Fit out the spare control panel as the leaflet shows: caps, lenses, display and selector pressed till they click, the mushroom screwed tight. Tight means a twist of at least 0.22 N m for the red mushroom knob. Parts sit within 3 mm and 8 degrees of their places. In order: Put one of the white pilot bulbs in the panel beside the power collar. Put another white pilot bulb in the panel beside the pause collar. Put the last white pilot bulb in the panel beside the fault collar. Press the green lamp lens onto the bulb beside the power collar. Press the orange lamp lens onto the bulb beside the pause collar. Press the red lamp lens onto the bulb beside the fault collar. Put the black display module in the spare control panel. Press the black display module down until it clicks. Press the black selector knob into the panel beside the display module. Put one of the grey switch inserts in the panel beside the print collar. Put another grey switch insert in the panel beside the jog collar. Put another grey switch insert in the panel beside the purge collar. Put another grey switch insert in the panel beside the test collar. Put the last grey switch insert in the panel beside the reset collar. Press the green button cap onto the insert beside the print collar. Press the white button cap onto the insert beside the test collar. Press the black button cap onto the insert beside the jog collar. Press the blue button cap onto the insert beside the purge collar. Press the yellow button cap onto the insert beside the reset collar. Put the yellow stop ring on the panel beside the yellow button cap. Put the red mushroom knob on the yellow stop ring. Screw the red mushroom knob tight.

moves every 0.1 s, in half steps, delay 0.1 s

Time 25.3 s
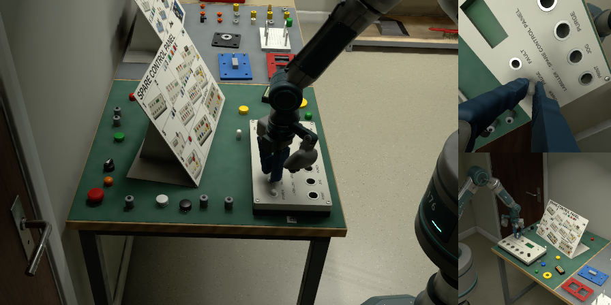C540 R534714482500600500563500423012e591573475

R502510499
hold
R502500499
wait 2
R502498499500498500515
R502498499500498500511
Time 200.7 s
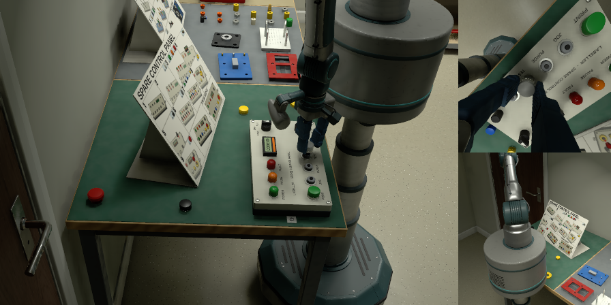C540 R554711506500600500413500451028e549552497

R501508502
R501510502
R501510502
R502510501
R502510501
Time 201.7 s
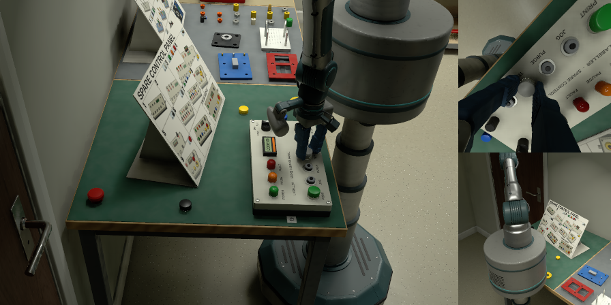C540 R554716506500600500413500451028e547557495

R502504501
hold
hold
R501500502
R501498502
hold
hold
hold
R501496502
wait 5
R501496502500500500514
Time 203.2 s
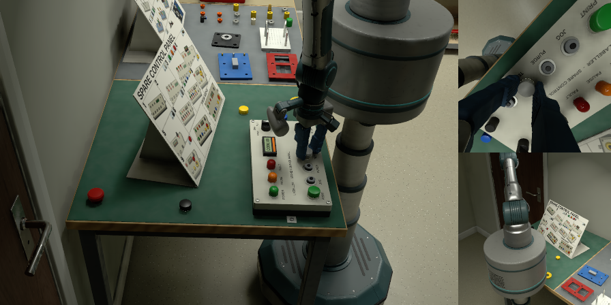C540 R554716506500600500413500451028e547557495

R501496502500500500511
hold
hold
hold
R502498501
hold
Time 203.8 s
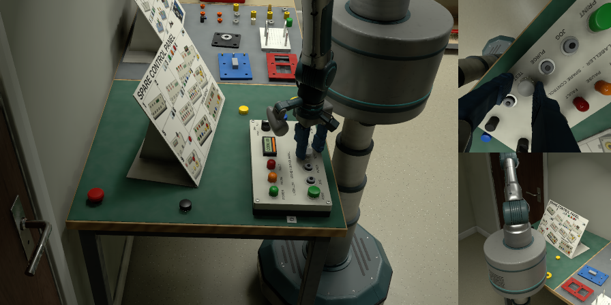C540 R554716506500600500413500451039e547557495

hold
R501496502
R498492501
R498478501
R498462499
R483448493
R462446484
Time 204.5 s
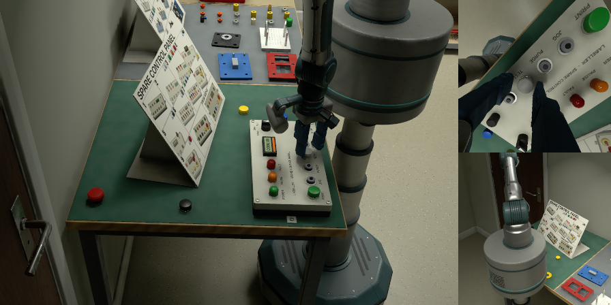C540 R553711505500600500413500451039e548550498

R433462470
R413484461
R403500454
R402504452
R404504452
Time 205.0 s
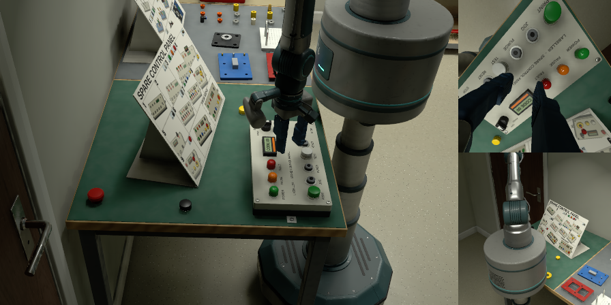C540 R536705498500600500413500451039e544546505

R404504452499498502500
R404506452499498502500
R405508449
R405508447
R407510447
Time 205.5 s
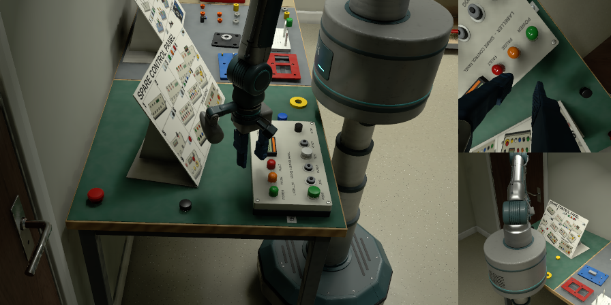C540 R512707485501600500413501450039e536553507

R407512449
R407512449
R407514449
R410516450
R425520460
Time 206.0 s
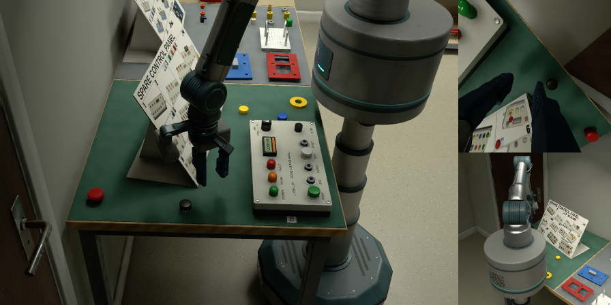C540 R485712470501600500413501450039e528572506

R448520472
R475520487
R490514495
R500508500
hold
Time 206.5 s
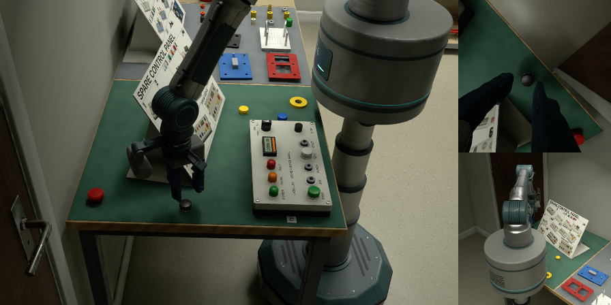C540 R475717465500600500413500450039e526582506

hold
hold
hold
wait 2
R501512504
R499528504
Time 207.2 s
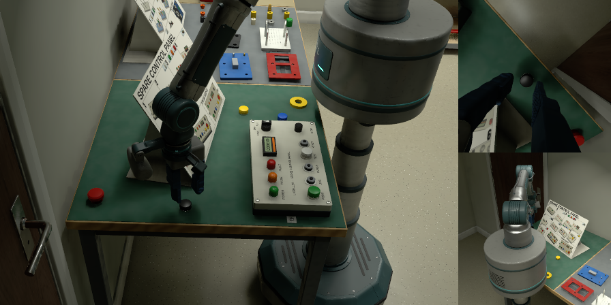C540 R475717465500600500413500450039e526582506

R501538504
R501534502
R503526503
R503518503
R504510505
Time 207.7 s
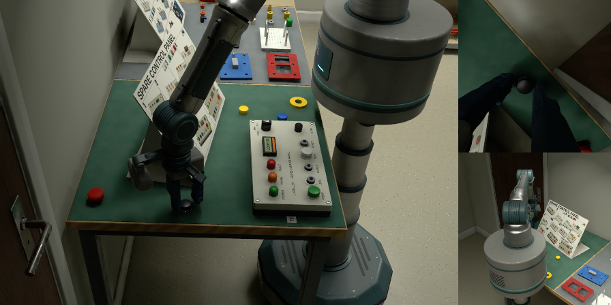C540 R475726465500600500413500450039e525589506

R506504505
hold
hold
hold
R501496502500500500461
hold
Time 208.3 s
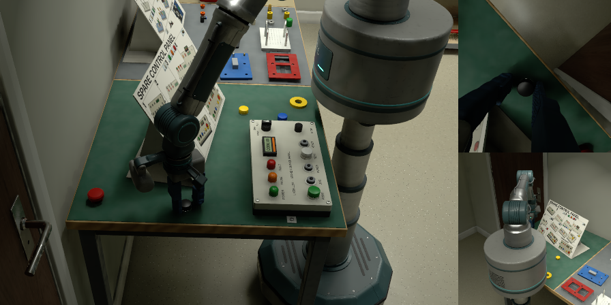C540 R476727465500600500413500450039e525590506

hold
hold
hold
hold
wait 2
R503484503
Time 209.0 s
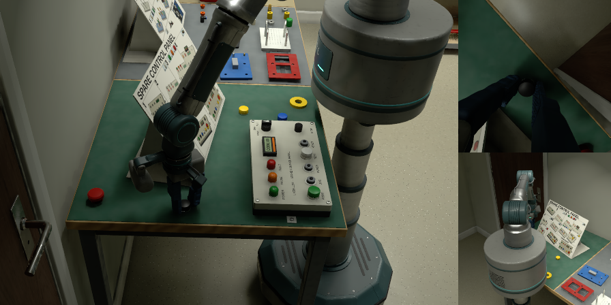C540 R476727465500600500413500450028e525591506

R504468505
R505446515
R508434527
R508434535
R509444537
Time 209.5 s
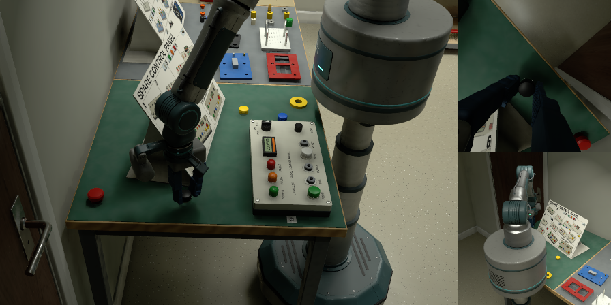C540 R476717469499600499413499450028e525577508

R506466525
hold
R503498503
hold
hold
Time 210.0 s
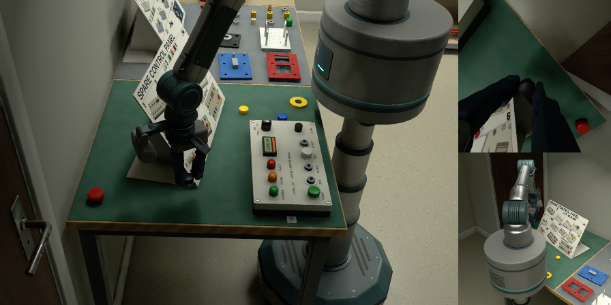C540 R477711472500600500413500450028e525572509

B498501500
B491505500
B481510500
B471517500
B462522500
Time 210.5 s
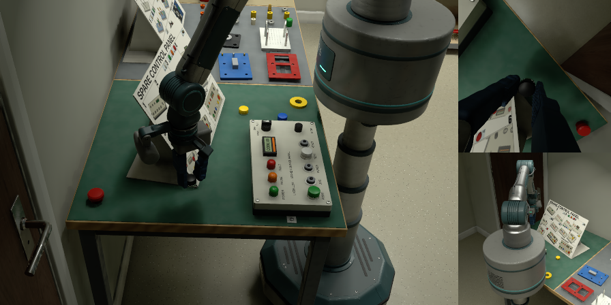C540 R482712471500600500413500450028e532572506

B453527500
B446530500
B442533500
B439535500
B438536500
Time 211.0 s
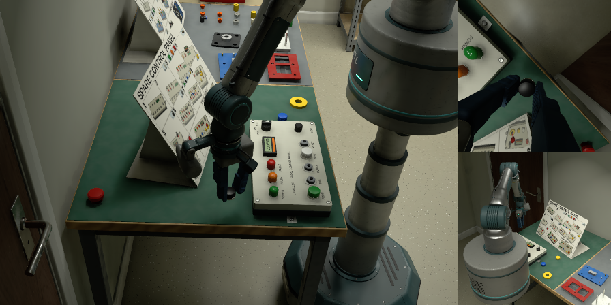C540 R509711459500600500413500450028e560572494

B438536500
B440534500
B445532500
B451528500
B459524500
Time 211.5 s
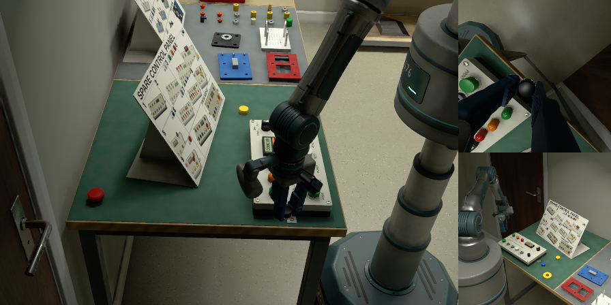C540 R538711446500600500413500450028e585572483

B467519500
B477513500
B488507500
hold
hold
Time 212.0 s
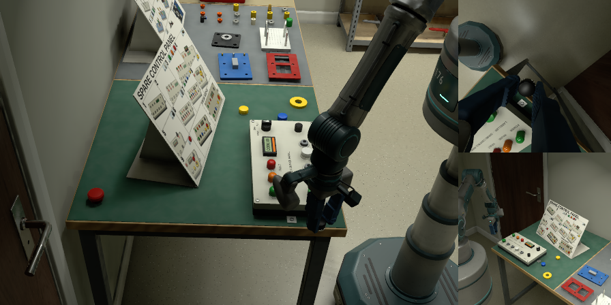C540 R553711439500600500413500450028e601573476

hold
hold
R506494505
R507488523
R507482546
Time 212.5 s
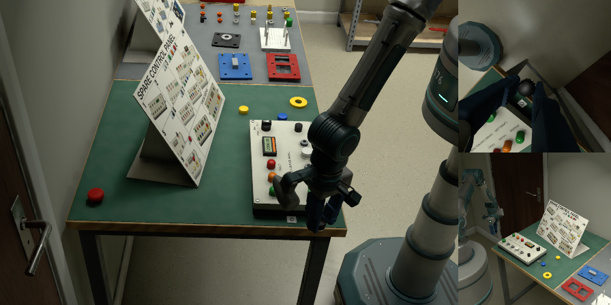C540 R553711440500600500413500450028e601571477

R511472572
R511470591
R510470603
R507476613
R502482618
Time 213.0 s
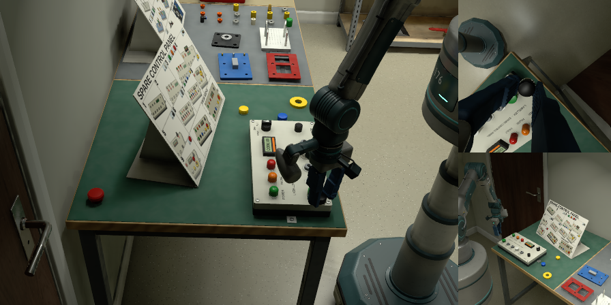C540 R555705460500600499413499450028e598558488

R499492613
R499512586
R499530552
R501534523
R500522506
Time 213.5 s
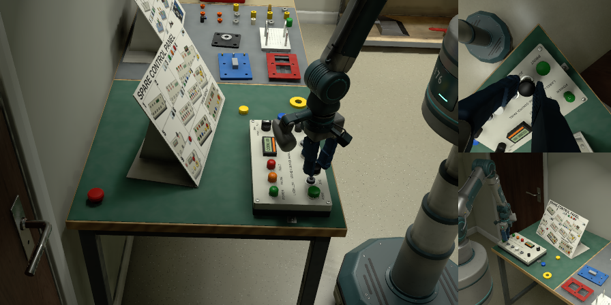C540 R555708481500600500413500450028e593558498

R501508502
hold
hold
R503498503
hold
hold
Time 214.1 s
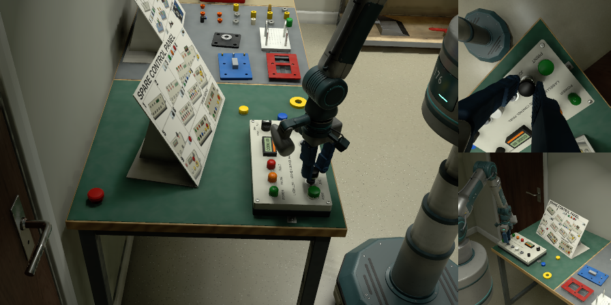C540 R555710481500600500413500450028e593559498

hold
hold
hold
R502496501
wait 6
R501500502
R501504504
R500508506
R500508506
R501508504
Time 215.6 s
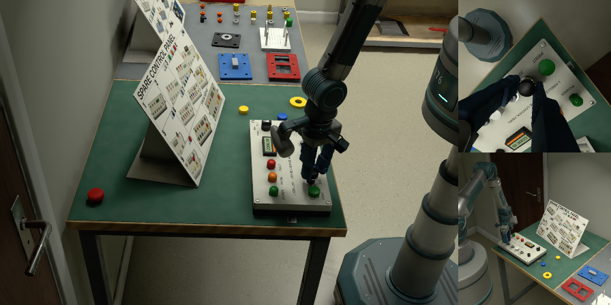C540 R554712481500600500413500450028e592561498

R502510501
R502510501
R501510502
R501508502
R502510501
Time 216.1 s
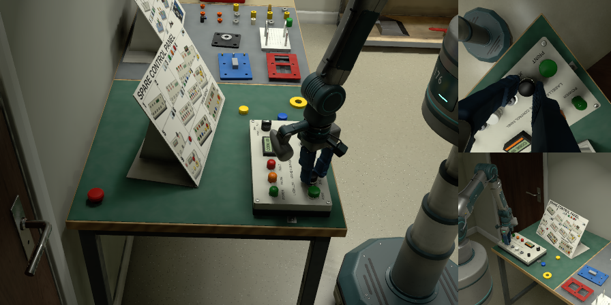C540 R554715481500600500413500450028e591563497

R502510501
hold
hold
R502502501
R502498501
R502496501
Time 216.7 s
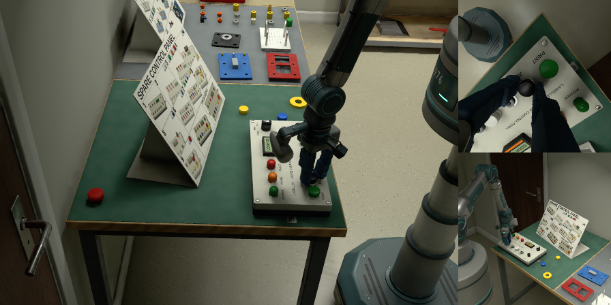C540 R554716481500600500413500450028e591564497

hold
hold
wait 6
R501496502500500500514
R501496502500500500511
hold
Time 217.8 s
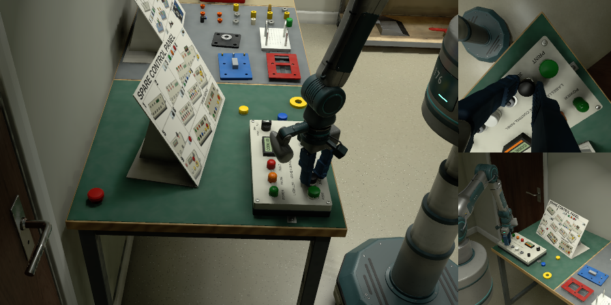C540 R554716481500600500413500450036e591564497

hold
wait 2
R500496500
R500490500
R500478500
R500464506
